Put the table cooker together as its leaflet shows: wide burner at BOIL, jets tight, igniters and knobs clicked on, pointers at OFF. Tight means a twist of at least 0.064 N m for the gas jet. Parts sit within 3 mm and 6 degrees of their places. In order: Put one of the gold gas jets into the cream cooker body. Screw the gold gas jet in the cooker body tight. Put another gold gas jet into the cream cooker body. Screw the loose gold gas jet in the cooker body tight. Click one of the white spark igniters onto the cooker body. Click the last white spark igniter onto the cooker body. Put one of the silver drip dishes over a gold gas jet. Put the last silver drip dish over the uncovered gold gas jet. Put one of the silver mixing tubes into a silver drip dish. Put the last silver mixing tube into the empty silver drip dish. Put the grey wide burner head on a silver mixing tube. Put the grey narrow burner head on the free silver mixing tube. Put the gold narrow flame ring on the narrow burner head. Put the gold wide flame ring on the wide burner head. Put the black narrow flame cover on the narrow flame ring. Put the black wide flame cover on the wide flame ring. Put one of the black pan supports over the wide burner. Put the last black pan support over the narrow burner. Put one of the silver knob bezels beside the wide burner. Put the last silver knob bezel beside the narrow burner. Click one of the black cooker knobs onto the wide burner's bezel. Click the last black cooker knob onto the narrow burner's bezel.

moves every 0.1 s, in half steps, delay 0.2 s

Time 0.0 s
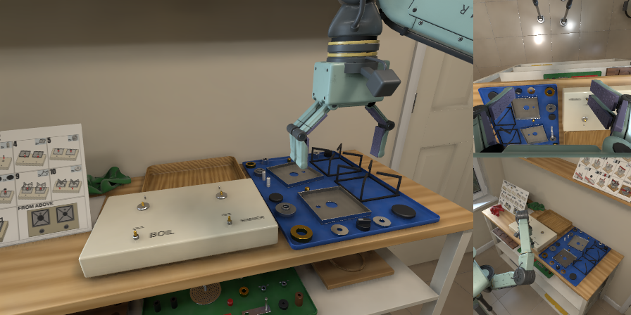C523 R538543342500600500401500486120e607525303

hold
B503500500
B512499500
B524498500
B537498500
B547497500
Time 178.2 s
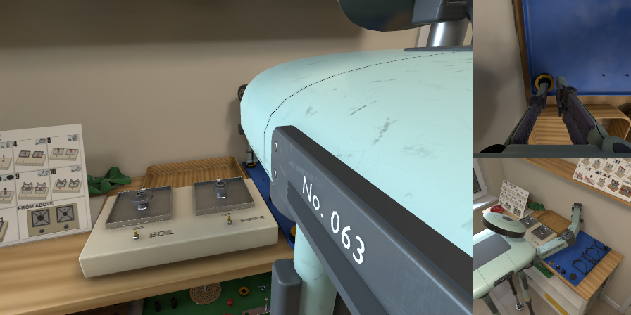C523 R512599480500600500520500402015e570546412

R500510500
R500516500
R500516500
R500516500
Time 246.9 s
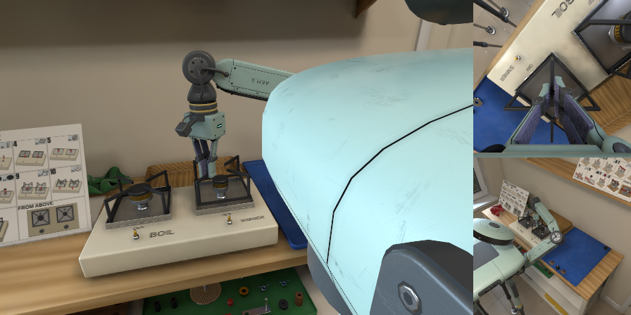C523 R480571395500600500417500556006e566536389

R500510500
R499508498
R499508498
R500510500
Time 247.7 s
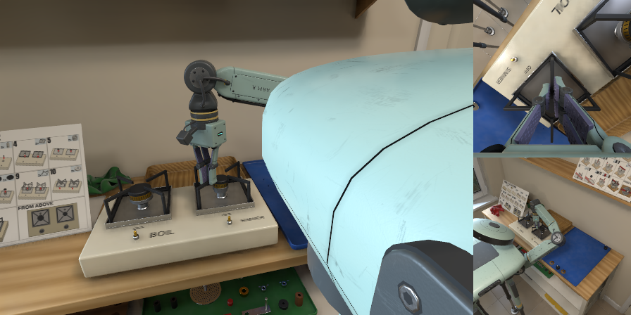C523 R480575395500600500418500557006e567538390

R500500500500500500514
R500500500500500500512
hold
hold
hold
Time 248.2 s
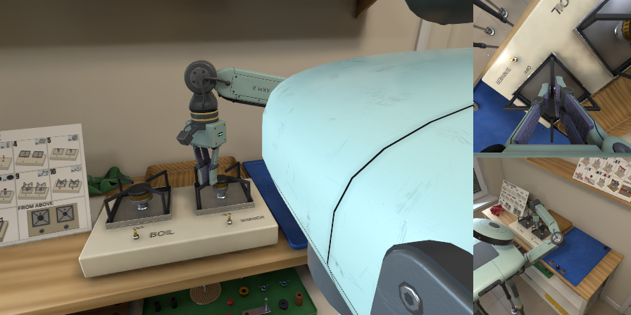C523 R480575395500600500418500557011e567538390

hold
R500492500
R500480500
R508466497500498500530
R523460491500494500500
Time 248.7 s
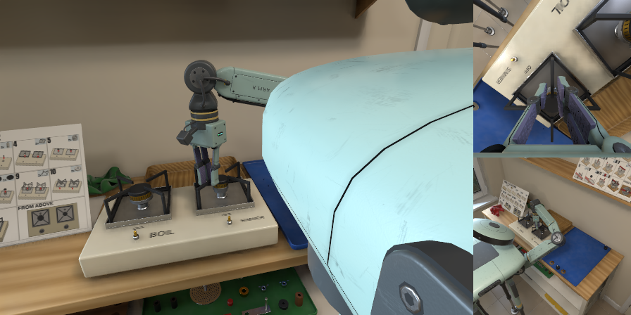C523 R480575395500600500418500557018e567537390

R549466483500488500500
R575486475500482500500
R591500470500478500500
R597504468499478498500
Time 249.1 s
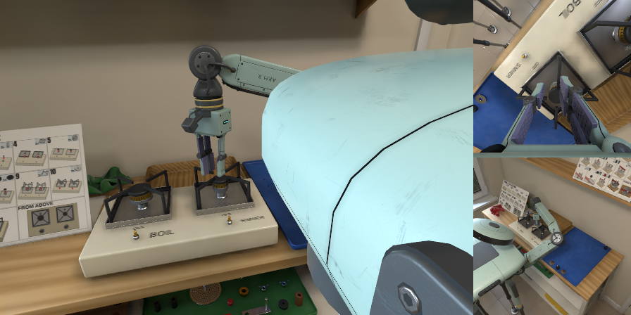C523 R485567393500600500415500553032e571535388

R597502468499478498500e585526471
R597504468499478498500e590508451
R599508471499476498500e596500435
R598514477499472498500e593508430
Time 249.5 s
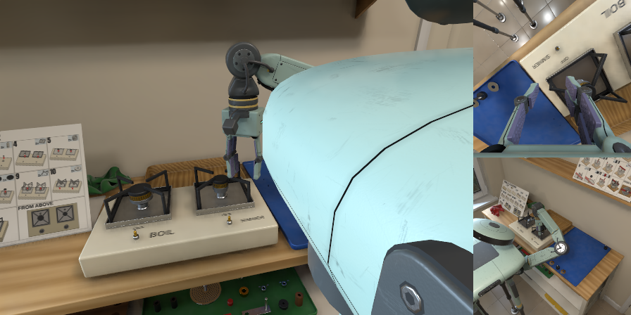C523 R504568387499600500408499539048e588541383

R598522484499468498500e591510421
R600526490499466498500e588508406
R599526493499466498500e582502396
R599526493499466498500e573504390
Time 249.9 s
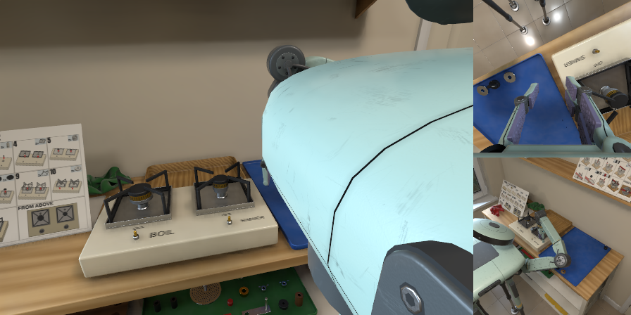C523 R525570382499600501402499520048e608543369

R596528492499466498500e564508391
R596528492499464498500e553520396
R583538494499472498500e541512400
R565562499499482498500e530514417
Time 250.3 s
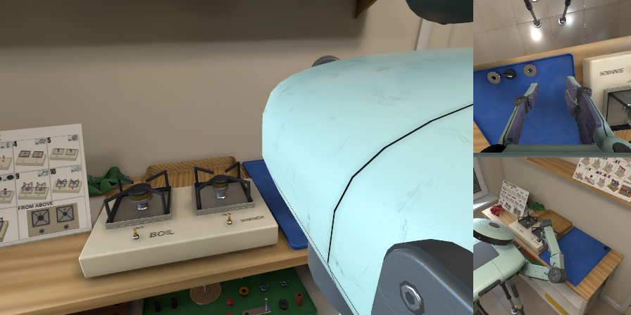C523 R546576380500600500400500495048e624545346

R538578503e522528454
R517582503e518538483
R506570501e512534497
R502548499502500499500e508522497
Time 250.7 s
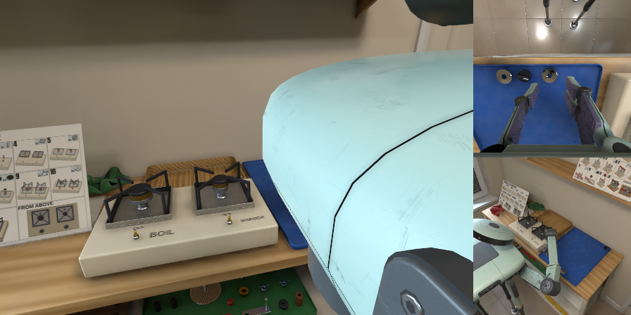C523 R560588380500600499402500481048e631549330

R500528500
R500510500
hold
hold
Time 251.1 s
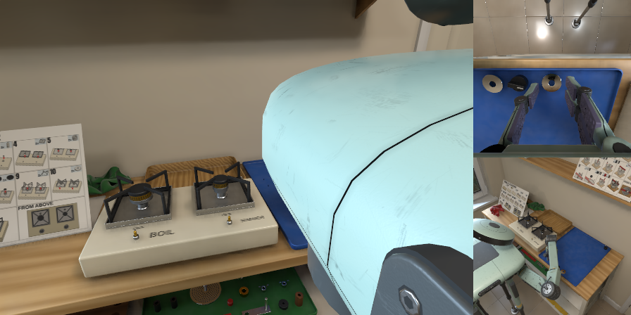C523 R561599380500600500402500481048e633555329

hold
R500508500500500500503
R503516501500500500503
R503522501500500500503
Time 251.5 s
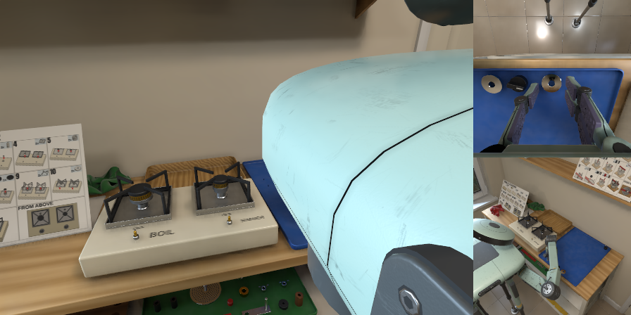C523 R560600380500600500402500481048e633555329

R502520499500500500496
R500520500
R500518500
R500512500
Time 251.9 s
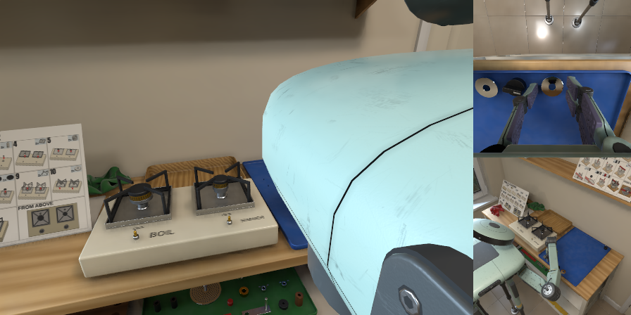C523 R561604380500600500402500481050e634557329

hold
R500500500
R500500500500500500490
hold
hold
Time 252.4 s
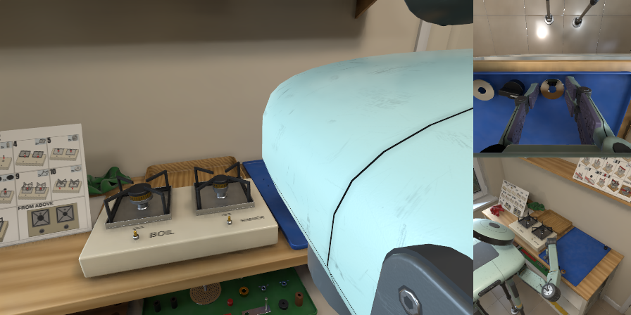C523 R561606380500600500402500481047e634558329

hold
hold
hold
R500500500500500500496
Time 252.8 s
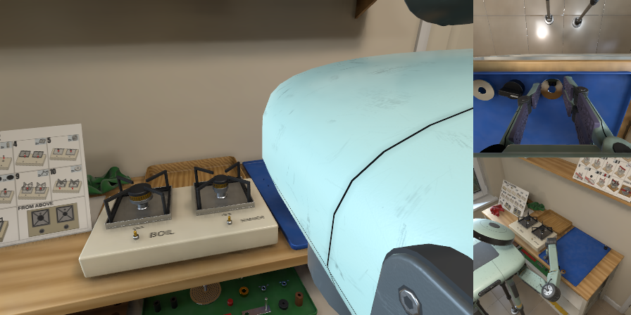C523 R561606380500600500402500481040e634558329

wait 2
R500486500
R500468500
R500446500
R500426500e492462498
R500410500e487454499
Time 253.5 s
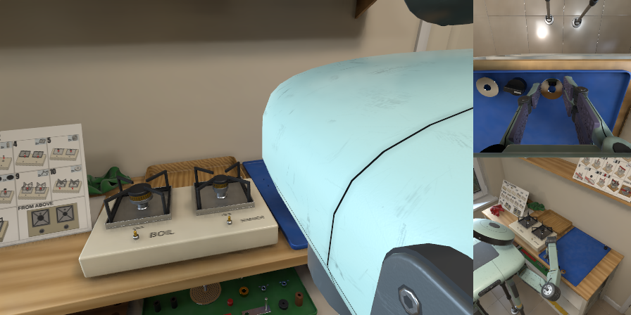C523 R561602380500600500402500481040e634557329

R493402500e483448504
R463428496e475446524
R431454491e468440541
R406482486e460448559
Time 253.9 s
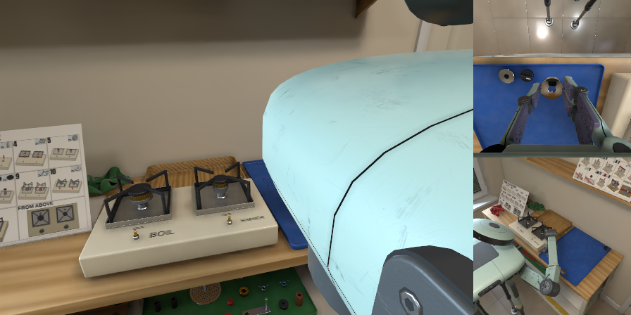C523 R560583380500600500402500481040e631548329

R393494485e455468586
R390502488e448478598
R390502488e440486604
R391500485e431494608
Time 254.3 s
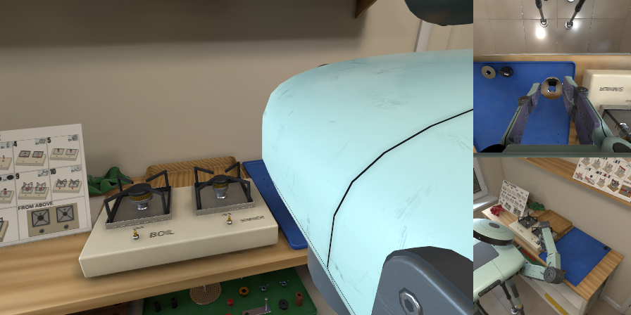C523 R540579377501600500402501481040e623538341

R392500484e421508614
R393502485e409510608
R393502485e401510599
R393500485e393512588
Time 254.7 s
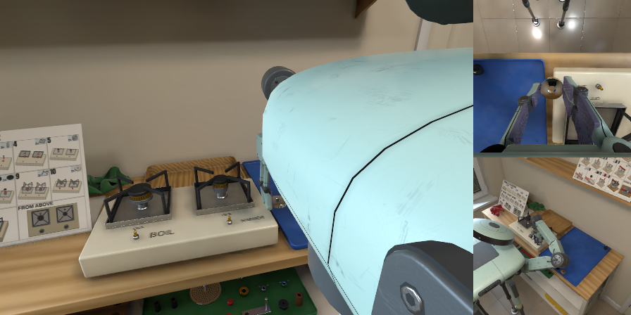C523 R517579374501600500402501481040e607535364

R388500484e385506576
R389502486e381508564
R392500487e384506550
R391502485e387496533
